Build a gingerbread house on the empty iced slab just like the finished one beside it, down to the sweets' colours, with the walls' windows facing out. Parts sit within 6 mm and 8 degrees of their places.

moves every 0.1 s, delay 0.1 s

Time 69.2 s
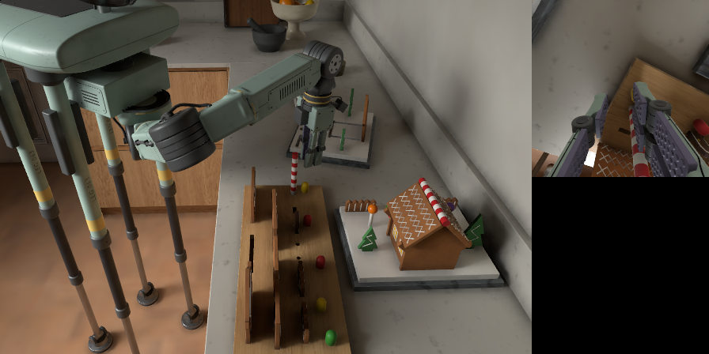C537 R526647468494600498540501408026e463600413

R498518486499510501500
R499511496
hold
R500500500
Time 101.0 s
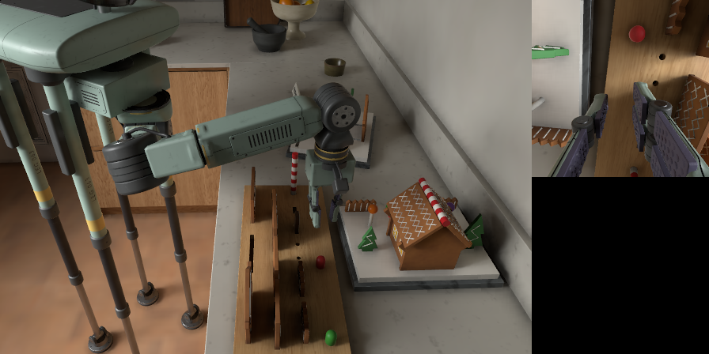C537 R530648414500600501401500487026e443607402

R494512467500508500500
R498513481500505500500e497511495
R500509492
hold
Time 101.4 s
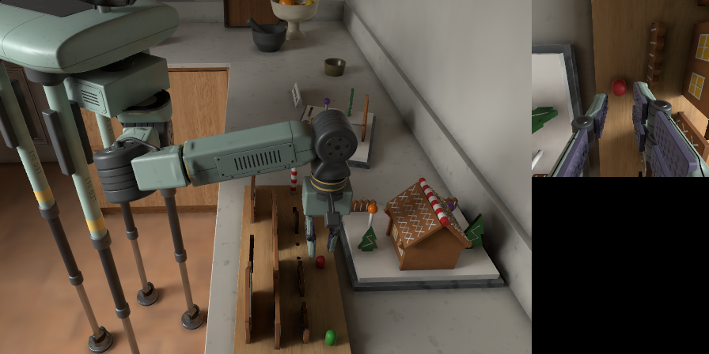C537 R528652399500600501400500499026e440610400

R500500500499500500500
hold
R500501500
R500509501
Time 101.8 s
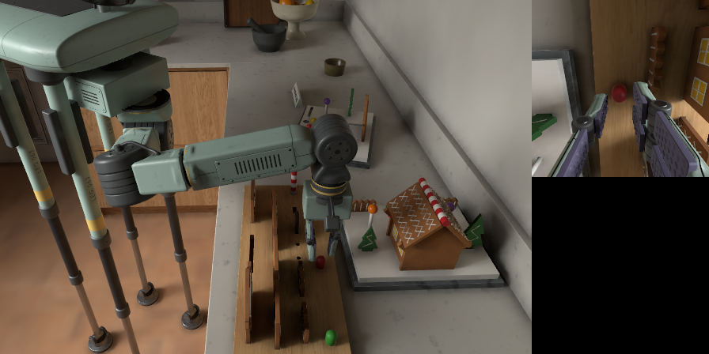C537 R528653399500600500400500499026e440611400

R501517501
R501518501
R500513501
R499506500
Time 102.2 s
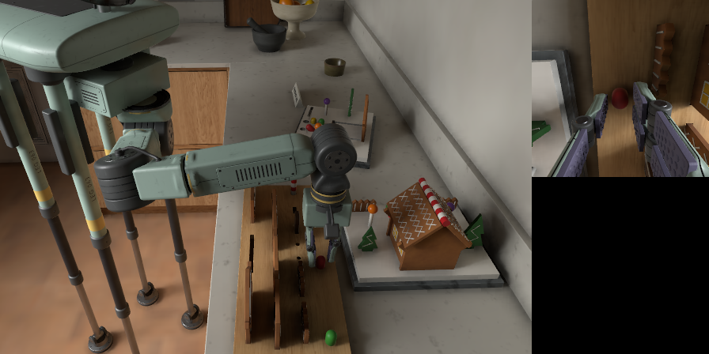C537 R528659399500600500400500499026e439613399

hold
hold
hold
R500500500500500500490
hold
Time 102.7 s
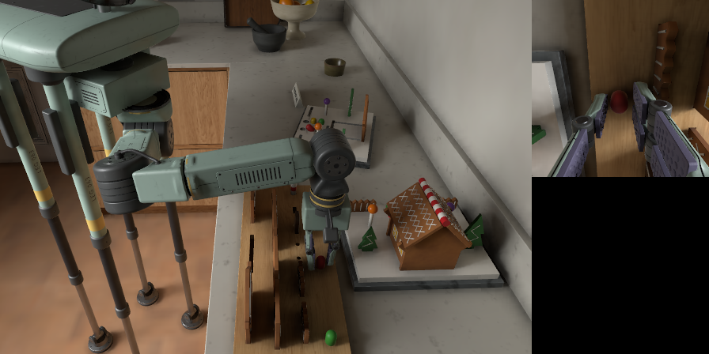C537 R528660399500600500400500499026e439614399

hold
hold
R501496503500499500497
R503489508
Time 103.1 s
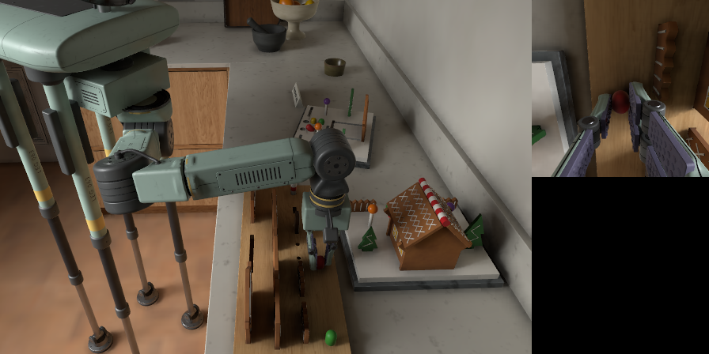C537 R528660399500600500400500499018e439614399

R506485520500496500500
R510485535500492500500
R513487547500489500500
R514489552500488500500
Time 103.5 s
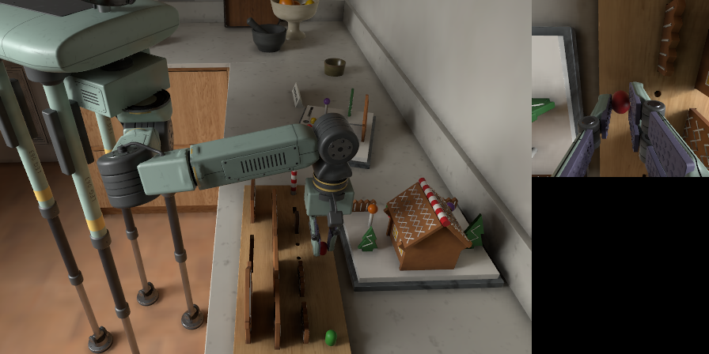C537 R530655407500600500400500493018e442611400

R513491552500488500500
R512491552500488500500
R513491551500488500500
R514492551501488500500
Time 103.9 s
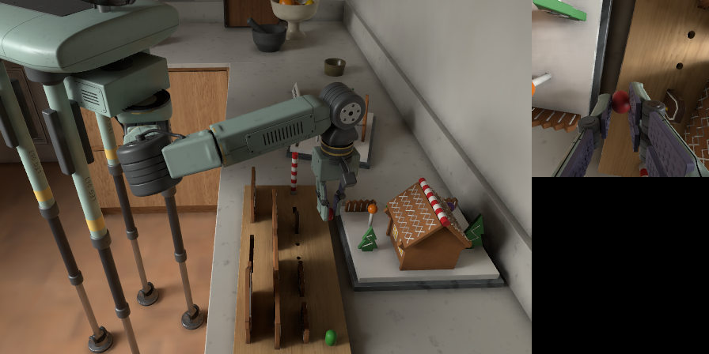C537 R536651429500600499403500476018e451607404

R514492551501488500500
R512492551501488500500e528497514
R509492551500488500500e527497515
R507492552500488500500e527495517
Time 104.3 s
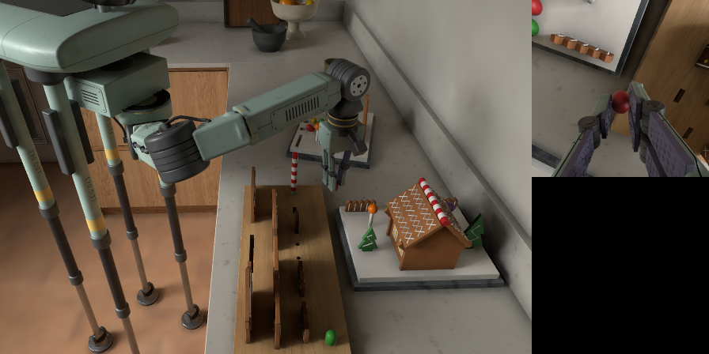C537 R541647451500600500409500459018e462604410

R505492554500488500500e527494519
R503492555501488500500
R501492555501488500500
R500492555500488500500
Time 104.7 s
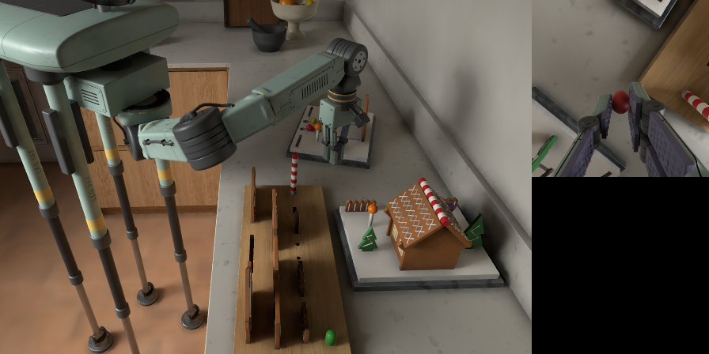C537 R543644473500600500417500444018e474602418

R498491555500488499500
R496490555501488500500
R494489555501488500500
R493491554501488500500e526503529
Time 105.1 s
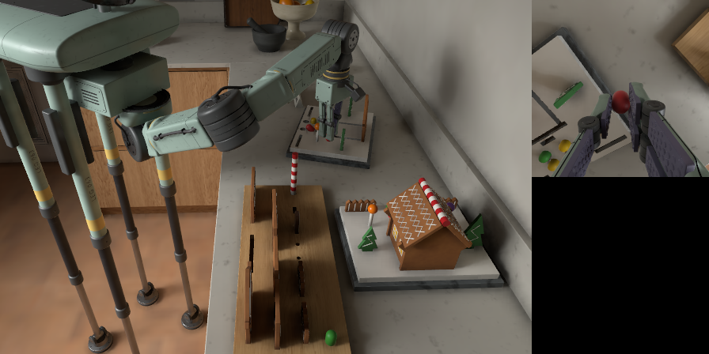C537 R542640496500600500428500430018e484598430

R491493553501488500500e529511529
R490495552500488500500e526508531
R490497552500488500500
R489500553500488500500
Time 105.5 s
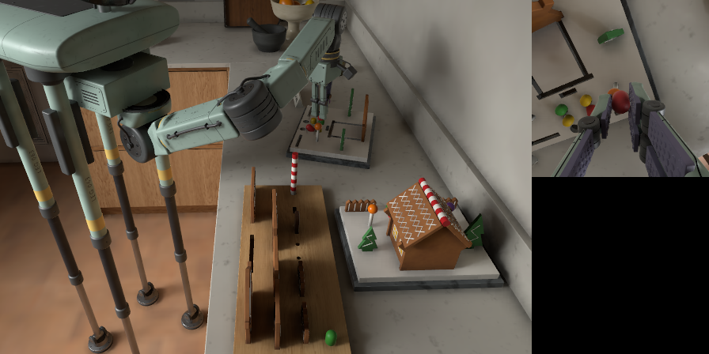C537 R538637518500600500441500419018e495600443

R490507551501488500500
R492516549501488499500
R494525541501489500500
R495533531500491500500
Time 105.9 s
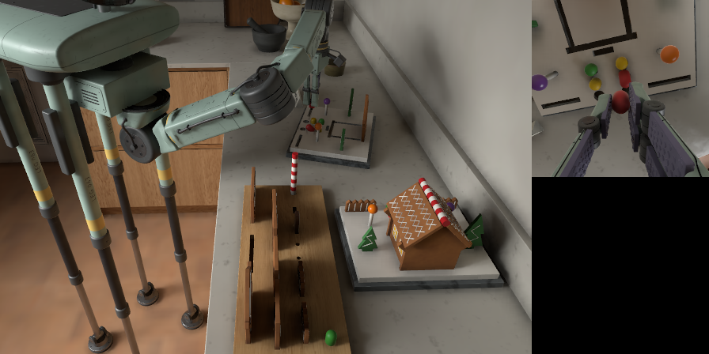C537 R534640540500600500457500410018e502600458

R497534519500493500500
R498528508
R499518502501499500500
R500508500
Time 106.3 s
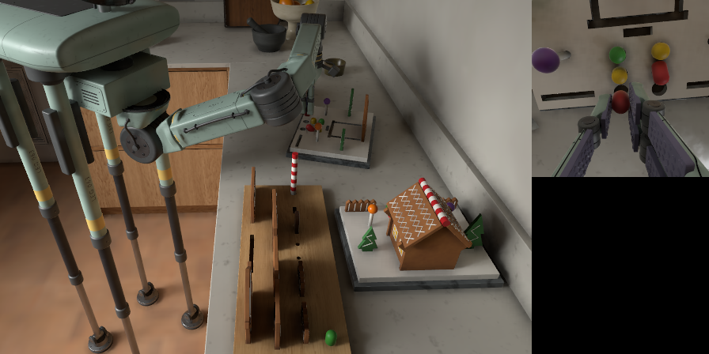C537 R532653549500600499466499406018e506605464

hold
hold
hold
R500501500500500499500
R500503499500499498500
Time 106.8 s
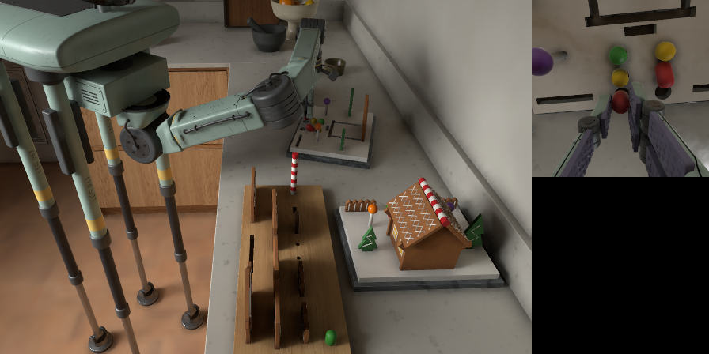C537 R532655549500600500466500406018e506606463

R499505498500499497500
R499505498
R499504499
R500504500
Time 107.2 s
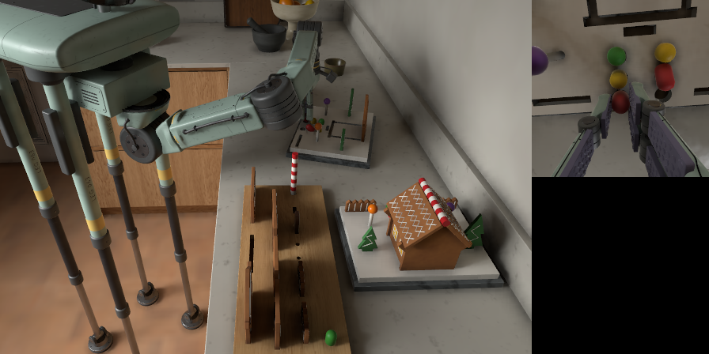C537 R532657548503600500467501406018e506606462

R500504500
R500504500
R500505500
R501506500
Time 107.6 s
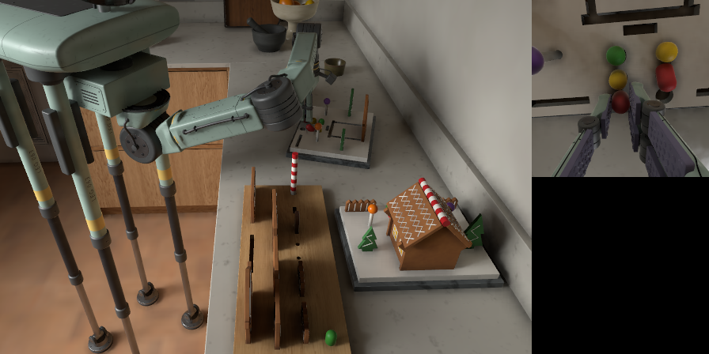C537 R531658549503600500467501406018e506607462

R501504500
hold
R500501500
hold
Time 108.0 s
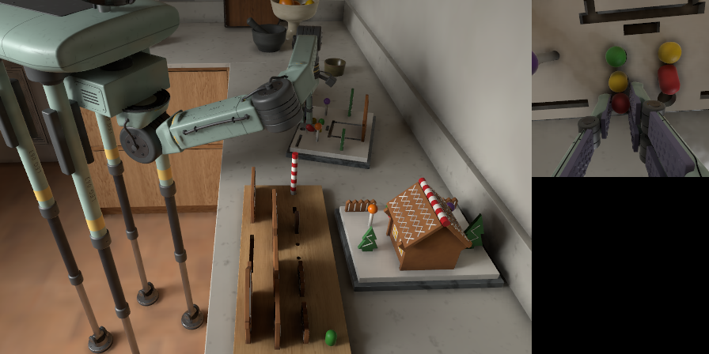C537 R532660549503600500467501406018e507608462

hold
R500500500500501500509
hold
hold
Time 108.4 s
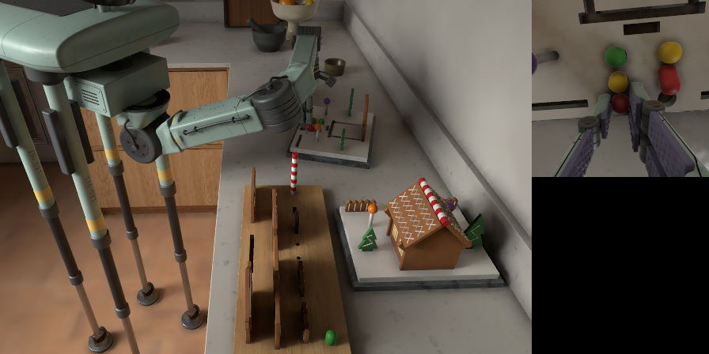C537 R531660549503600500466501406018e507608462

hold
hold
hold
R500488500
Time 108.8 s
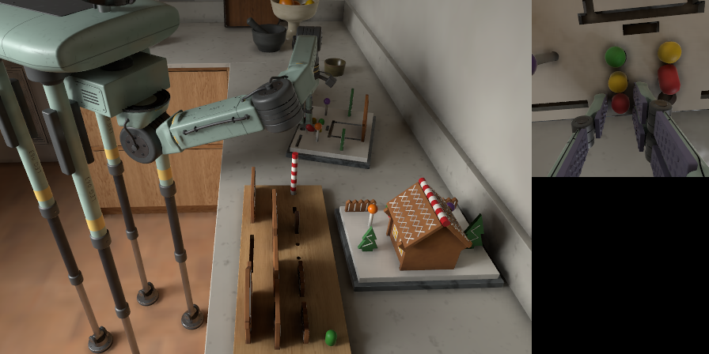C537 R532660549503600500466501406027e507608462

R501475498e497493502
R504463490500503500500
R508460480500507500500
R512467466500510500500
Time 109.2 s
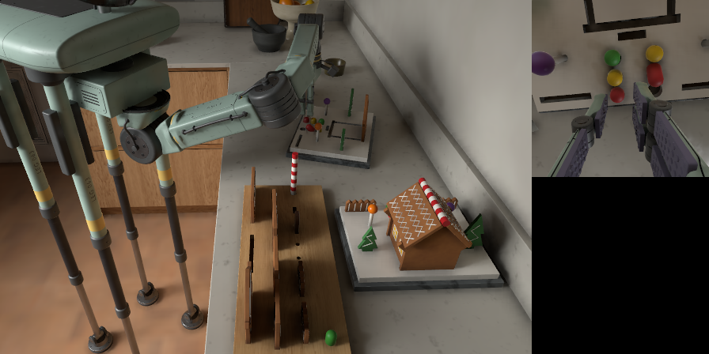C537 R533649546503600500463501407027e505605461

R515480456500511501500
R517492448500513501500
R515499445500513501500
R509503444500513500500
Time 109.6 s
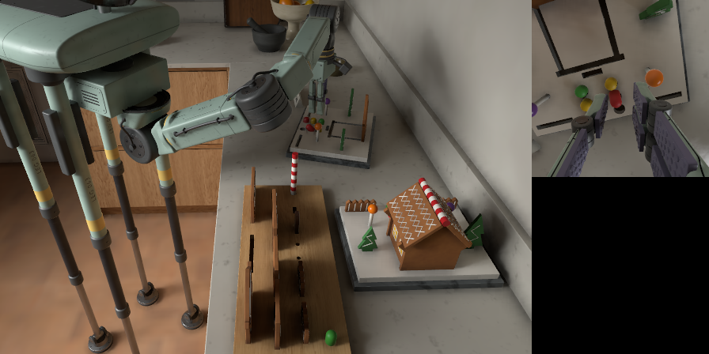C537 R539641527502600500448501415027e499601450

R504504443499513500500e479506461
R500504442499513500500
R498504442500513501500
R498503444500513501500
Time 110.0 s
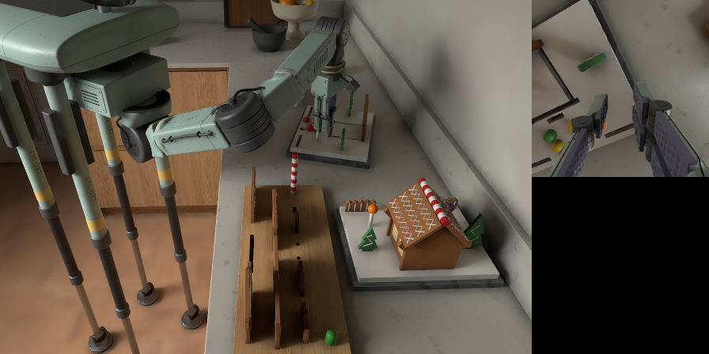C537 R541643503502600500433502426027e490603434

R498503444500513500500
R498503444499513500500
R497503443499513501500
R496503445500512501500e472507476
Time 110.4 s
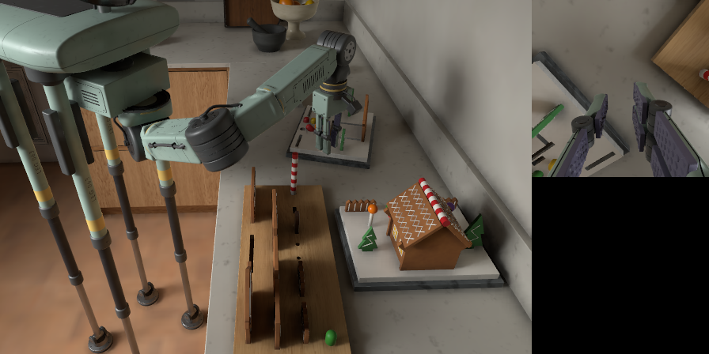C537 R540644480502600500420501440027e478605420

R496503445500513500500e472508478
R495503445500513500500e472507480
R495503446499513500500e473505484
R495503446499513501500
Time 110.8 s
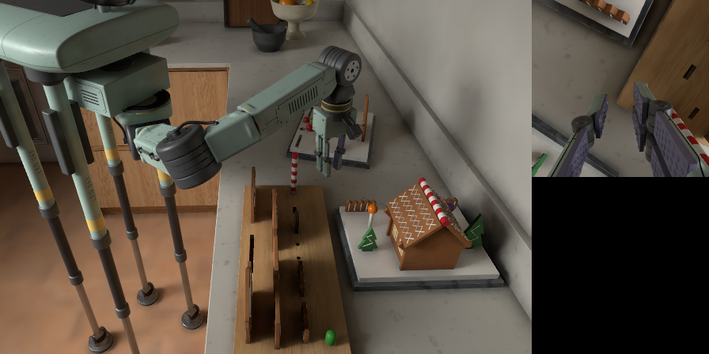C537 R538645456502600500410502456027e466608410

R494503446500513501500
R495502445500513500500
R495502443500513500500
R495503443499513500500
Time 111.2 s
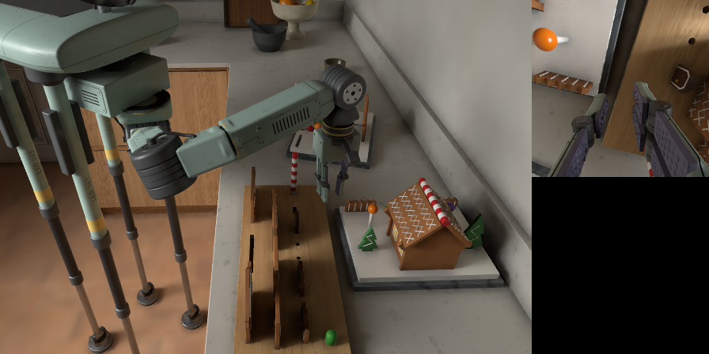C537 R537646433501600500404501474027e455609405

R494504444499512500500
R494503445500512500500
R493502444500513500500
R494503445499513500500e493505496
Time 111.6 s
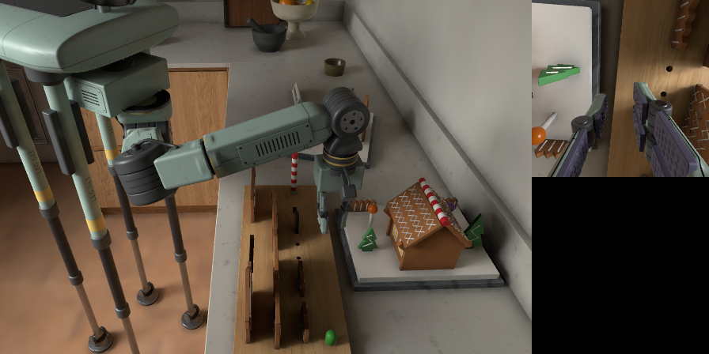C537 R534647409501600501400501492027e448611402

R494503444499513500500e497506497
R494503443500513500500
R494503443500513500500
R495504443499513500500
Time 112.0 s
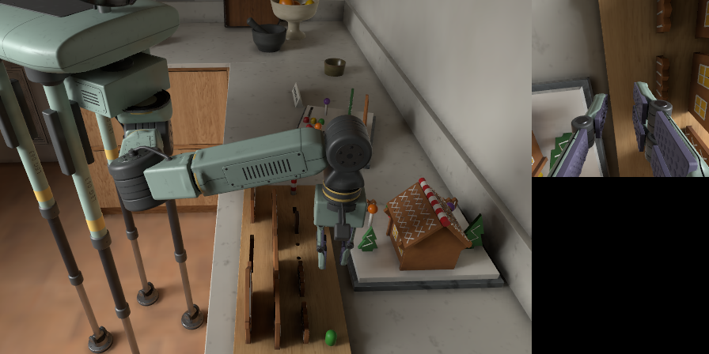C537 R532649386501600501401500511027e446613400

R495505444499513500500
R495506447499512500500
R497506454499510500500
R498509466499507500500
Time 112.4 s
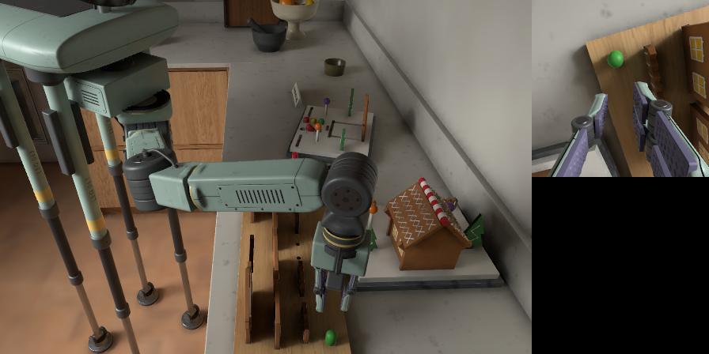C537 R529651363500600501404500528027e451614401

R499511481499504500500
R500508492
hold
hold
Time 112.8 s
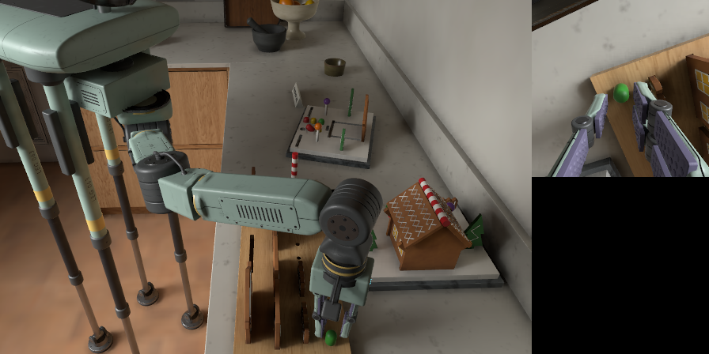C537 R529654355500600501406500533027e456616402

R500500500
R500501500
R499508500499501500500
R499514501
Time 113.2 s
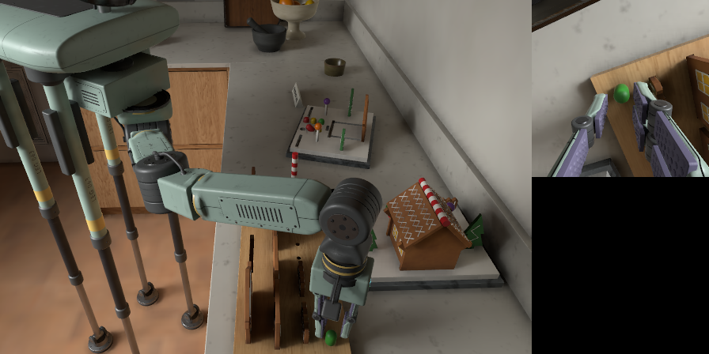C537 R529655355500600500406500533027e455616402

R499514501
R500511501
hold
hold
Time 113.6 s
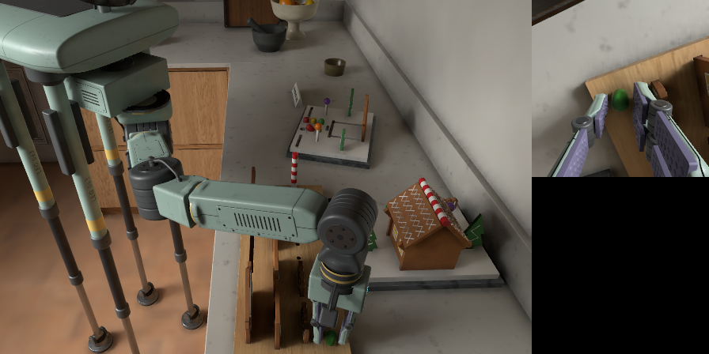C537 R529660356500600500406500534027e453619401

hold
R500500500500500500489
hold
hold
hold
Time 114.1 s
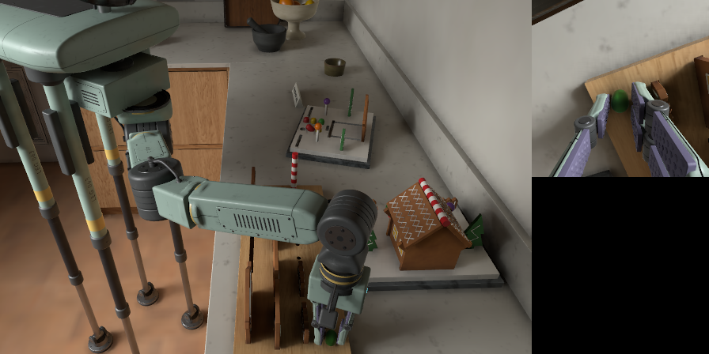C537 R529660356500600500406500534019e452619401

R500499501
R502492505500498500500
R504485512500496500500
R511484527500493500500
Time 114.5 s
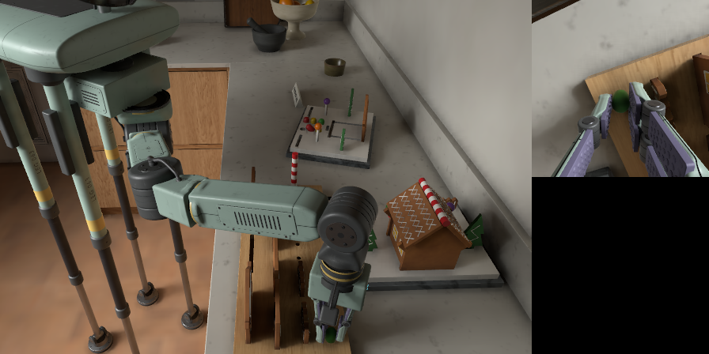C537 R529658357500600500405500532018e452618401

R517488541500490500500
R521491551500487500500
R520492554500487501500
R514493554500487501500
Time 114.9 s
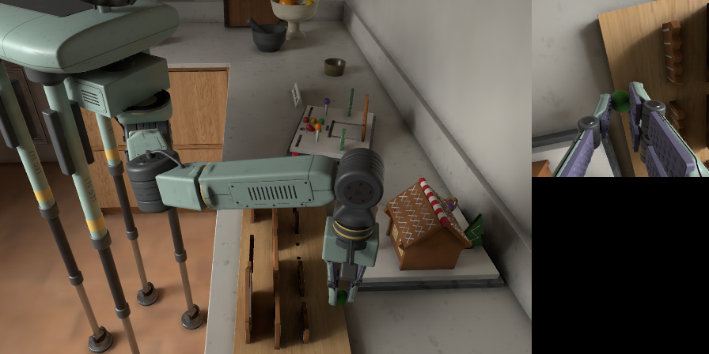C537 R536653375500600499402500517018e452615402

R508493554501487500500
R504494553501487500500
R502495553501486500500e499501499
R501496554501486500500e501501500
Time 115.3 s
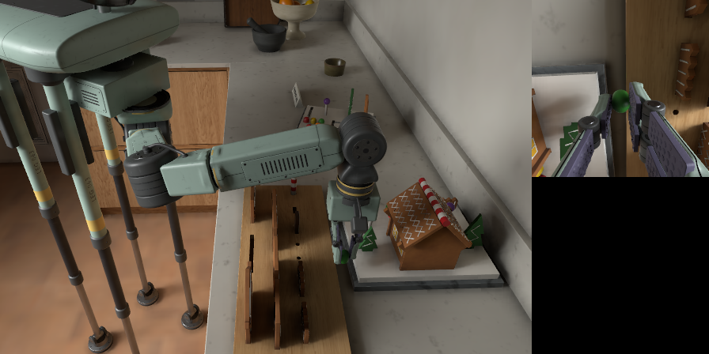C537 R539650397500600499400500499018e452613402

R500496554501486500500
R499495555501487500500
R499494555501487500500
R498496555501486501500
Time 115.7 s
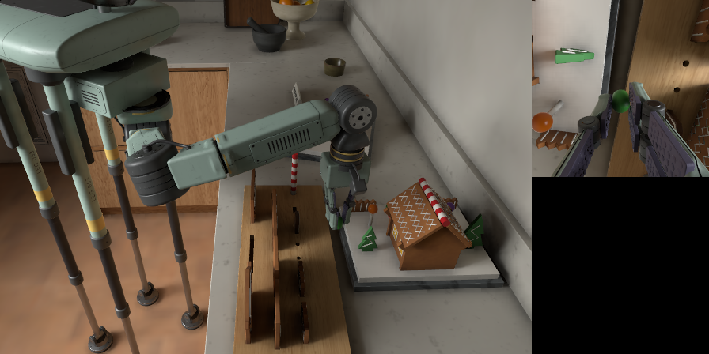C537 R538648420501600499402500479018e452612403

R497497555501486501500
R496497555501487501500
R496496556501487500500
R497495556501487500500
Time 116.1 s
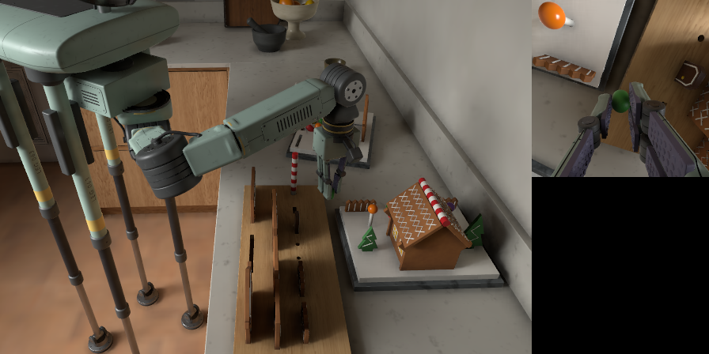C537 R537647443500600499408499461018e457610405

R497495557501486500500e523496512
R497495556501486500500e526497514
R497495555501486500500e526496516
R497495555501487500500e527494519
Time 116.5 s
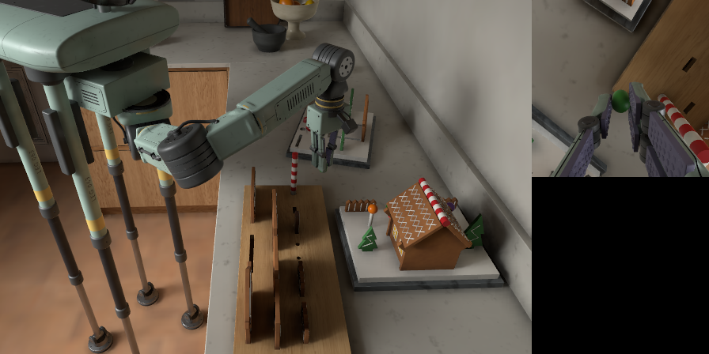C537 R535645466500600499418500443018e466608410

R496495556501487500500e528493522
R495495557500487500500e529493525
R495495555500487500500
R495496554501486500500
